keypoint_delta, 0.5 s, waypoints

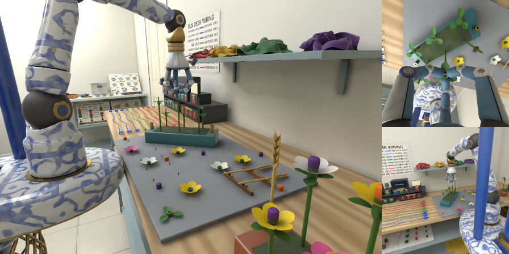R -51 108 838, 0 100 -1, 24 -1 -97, 9, tips 0 -13 132, 11 6 132, -11 6 133. Base. Camera 323, -1 28 96, 100 3 0

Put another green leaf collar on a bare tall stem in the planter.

R500507498500499491497500508t500502499i497498498m504498498 B500500500
